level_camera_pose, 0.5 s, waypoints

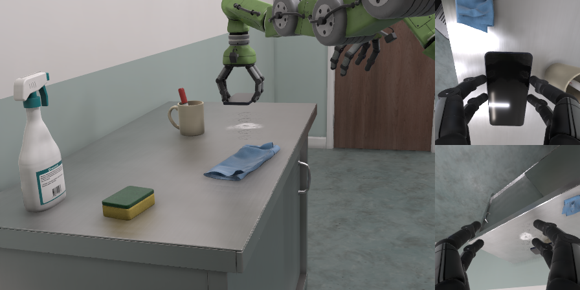R 363 199 1444, -25 91 32, -78 0 -63, 90, tips 18 -53 147, 18 53 147, -18 53 147, -18 -53 147. L 56 281 1496, 0 100 1, -96 0 28, 71, tips 19 44 146, 18 -43 146, -18 -43 147, -18 44 146. Camera 400, -1 27 96, 100 4 0
R591550611475591532422500437090t500500500i500500500m500500500r500500500 L514570624500600501404500528071t500500500i500500500m500500500r500500500

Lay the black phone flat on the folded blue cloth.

Rt500499500 L512579578500600501409500541056t500492499i500514499m500514499r500486499
